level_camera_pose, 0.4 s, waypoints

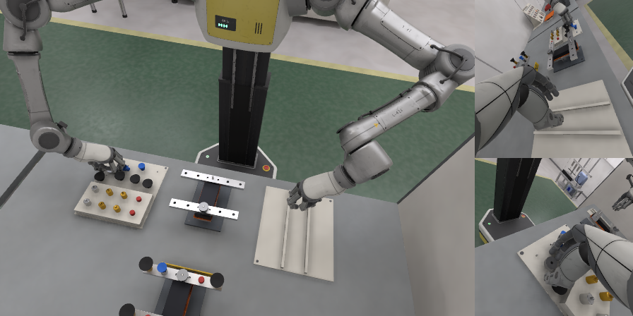R -406 836 560, 1 100 0, 99 -1 17, 38, tips 14 22 134, 26 79 135, 6 72 133, -11 44 71. L 239 726 388, 0 100 0, 98 0 18, 40, tips 14 -23 134, 26 -79 135, 7 -79 135, -11 -43 71. Base. Camera 860, 4 80 60, 100 -5 0
R398709390501600500599499517038t500500500i500500500m500500500r500500500 L560682347500600500598500518040t500500500i500500500m500500500r500500500 B500500500

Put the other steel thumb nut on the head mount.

R399710390500600500598500518043i500501500m500509502r500500499 L560681347
